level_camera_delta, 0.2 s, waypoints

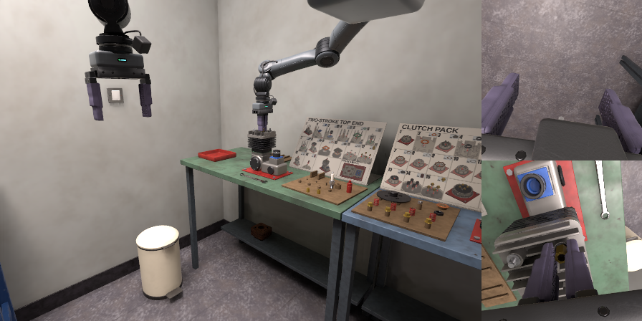R 106 172 1271, 0 100 0, -77 0 -64, 14. L -258 41 578, 0 100 0, 70 0 71, 94. Base. Camera 403, 0 25 97, 100 1 0

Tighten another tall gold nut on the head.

R500501499499500500514 L500500500
